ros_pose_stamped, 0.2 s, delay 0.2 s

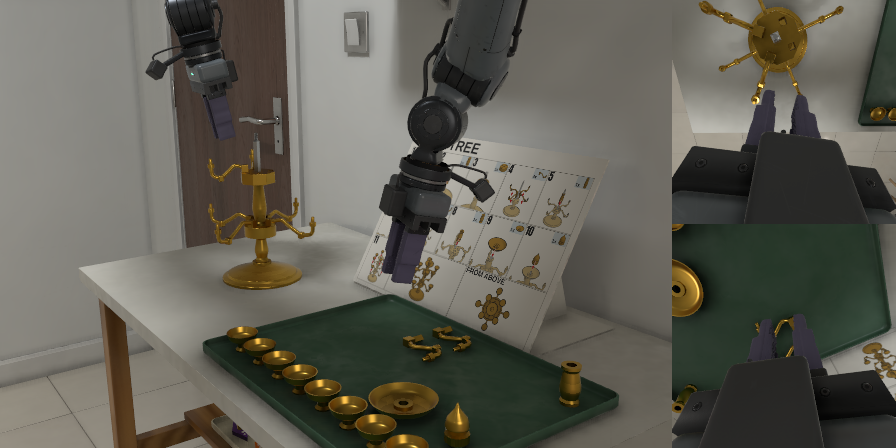R 294 -238 129, -14 20 -97, 45 88 12, 22. L 350 191 283, 20 -9 -98, -41 -91 0, 21. Base. Camera -497 -855 450, 71 66 -25, 67 -74 -2
right_pose: {position: {x: 0.2936, y: -0.2376, z: 0.1288}, orientation: {x: -0.227, y: -0.966, z: -0.083, w: 0.094}}
right_gripper: {position: 0.0216}
left_pose: {position: {x: 0.3497, y: 0.1909, z: 0.2826}, orientation: {x: 0.972, y: -0.207, z: 0.106, w: 0.021}}
left_gripper: {position: 0.0210}
base: {forward: 0.0000, left: 0.0000, turn_left: 0.000}

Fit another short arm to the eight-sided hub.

right_pose: {position: {x: 0.2968, y: -0.2737, z: 0.1024}, orientation: {x: -0.151, y: -0.988, z: -0.022, w: 0.024}}
left_pose: {position: {x: 0.3496, y: 0.1909, z: 0.2826}, orientation: {x: 0.972, y: -0.207, z: 0.106, w: 0.022}}
